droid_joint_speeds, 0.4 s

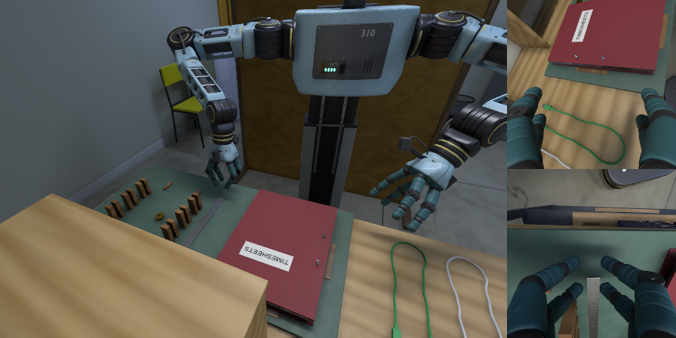R joints 81 94 -113 133 -121 62 149, 325 -348 53, 14 -4 -99, 21 98 -1, 23, tips 19 -21 132, 19 19 131, -19 18 131, -19 -19 131. L joints 70 59 -89 117 -104 38 -126, 476 80 140, 33 -59 -74, -93 -5 -37, 112, tips 18 66 131, 19 -66 131, -19 -67 131, -19 66 131. Torso joints 746. Base. Camera 901 -129 519, -80 -17 -57, -18 98 -5

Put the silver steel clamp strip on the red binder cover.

[0.03, -0.31, 0.13, -0.44, 0.45, 0.16, -0.26, 0.55, 0.000, -0.008, 0.000, 0.000, 0.009, 0.000, 0.000, 0.009, 0.000, 0.000, -0.007, 0.001, 0.00, 0.01, 0.00, 0.02, -0.01, 0.00, 0.01, 0.00, 0.000, 0.000, 0.000, 0.000, 0.000, 0.000, 0.000, 0.000, 0.000, 0.000, 0.000, 0.000, 0.000, 0.000, 0.000, 0.000]
